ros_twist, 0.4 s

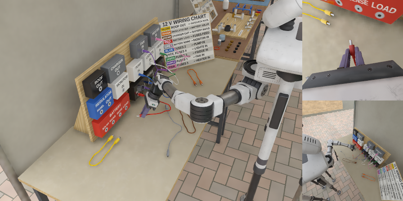R 756 189 73, 36 35 -87, 60 -80 -7, 16. Base. Camera 145 1166 1051, 39 -69 -61, -88 -46 -4

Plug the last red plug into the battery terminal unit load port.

twist: {linear: {x: 0.038, y: -0.021, z: -0.005}, angular: {x: 0.07, y: 0.03, z: -0.62}}
gripper: {position: 0.000}
cmd_vel: {linear: {x: 0.000, y: 0.000}, angular: {z: 0.000}}
